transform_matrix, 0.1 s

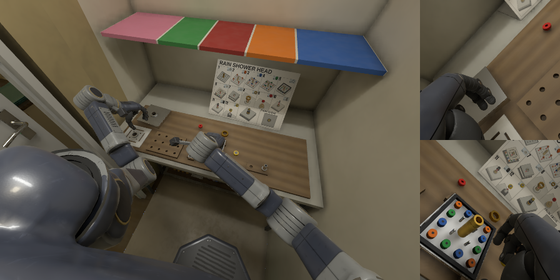R 446 174 120, 4 -5 -100, 99 16 3, 32, tips 16 14 108, 16 79 109, 6 44 74, -10 40 66, -21 39 60. L 457 539 138, 0 0 -100, -99 12 0, 55, tips 15 -11 124, 23 -82 125, 6 -81 125, -10 -40 66, -21 -39 60. Camera 102 32 689, 56 23 -80, 39 -92 0
right matrix: -0.163 0.986 0.042 0.446 0.985 0.165 -0.049 0.174 -0.055 0.034 -0.998 0.120; gripper: 0.032; thumb: 0.016 0.014 0.108; index: 0.016 0.079 0.109; middle: 0.006 0.044 0.074; ring: -0.010 0.040 0.066; little: -0.021 0.039 0.060
left matrix: -0.118 -0.993 -0.004 0.457 -0.993 0.118 -0.005 0.539 0.005 0.003 -1.000 0.138; gripper: 0.055; thumb: 0.015 -0.011 0.124; index: 0.023 -0.082 0.125; middle: 0.006 -0.081 0.125; ring: -0.010 -0.040 0.066; little: -0.021 -0.039 0.060

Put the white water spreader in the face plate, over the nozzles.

right matrix: -0.181 0.983 0.030 0.459 0.982 0.182 -0.044 0.141 -0.049 0.022 -0.999 0.125; thumb: 0.015 0.014 0.108; index: 0.016 0.080 0.109; middle: 0.006 0.043 0.074; ring: -0.010 0.040 0.065
left matrix: -0.048 -0.999 0.003 0.456 -0.999 0.048 -0.002 0.556 0.002 -0.004 -1.000 0.131; gripper: 0.050; thumb: 0.015 -0.013 0.124; index: 0.023 -0.080 0.125; middle: 0.006 -0.080 0.125; ring: -0.010 -0.041 0.066; little: -0.021 -0.039 0.059
